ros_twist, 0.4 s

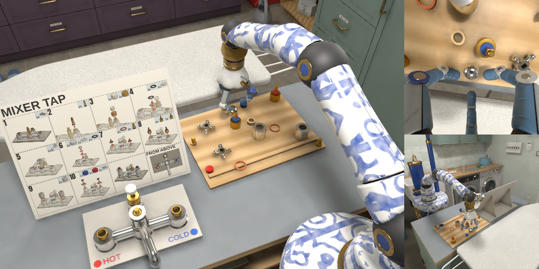R 675 56 48, 0 0 -100, 32 95 0, 46, tips 0 -31 132, 27 16 133, -27 16 133. Base. Camera -121 432 853, 64 -22 -73, -35 -94 -3

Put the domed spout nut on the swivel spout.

twist: {linear: {x: 0.001, y: 0.000, z: -0.074}, angular: {x: 0.00, y: 0.00, z: 0.00}}
gripper: {position: 0.047}
thumb: {thumb_x: 0.000, thumb_y: 0.000, thumb_z: 0.000}
index: {index_x: 0.000, index_y: 0.000, index_z: 0.000}
middle: {middle_x: 0.000, middle_y: 0.000, middle_z: 0.000}
cmd_vel: {linear: {x: 0.000, y: 0.000}, angular: {z: 0.000}}
